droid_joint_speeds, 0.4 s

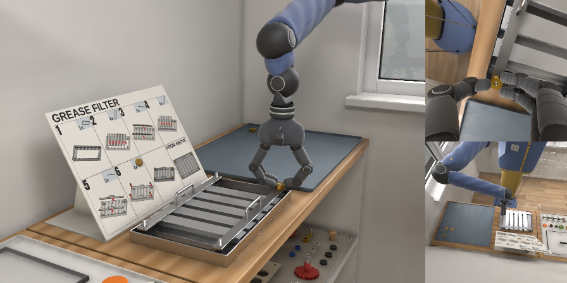R joints 88 27 -111 123 -73 -14 166, 548 -60 45, 0 0 -100, 95 32 0, 15, tips 0 -21 159, 15 17 161, -15 17 160. Torso joints 843. Base. Camera 56 973 488, 54 -80 -28, -83 -56 -1

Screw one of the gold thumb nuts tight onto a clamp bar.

[0.10, -0.03, -0.10, 0.02, 0.09, 0.05, 0.03, 0.86, 0.000, -0.023, 0.004, 0.000, 0.025, 0.008, 0.000, 0.023, 0.008, -0.003, 0.000, 0.000, 0.000]
